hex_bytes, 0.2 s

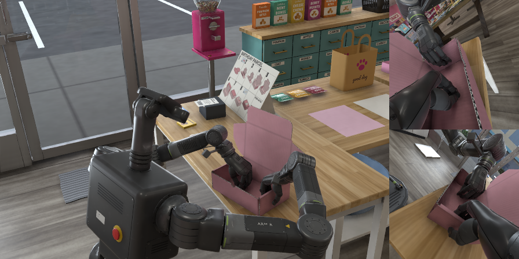R 226 944 1285, 0 100 1, -64 -1 77, 19, tips 16 36 122, 21 70 125, 4 70 125, -13 70 121, -28 66 109. L 121 962 1400, 1 100 -1, -81 2 59, 0, tips 13 -46 122, 21 -49 125, 5 -49 125, -12 -51 122, -28 -53 109. Base. Camera 1738, -2 45 89, 100 5 0

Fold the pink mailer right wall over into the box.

800800800800800800F7380081D7EB7F57EC7F3800800800800800800800800800800800800800800800FFF800800800800800800800800800800800800800800800800800800
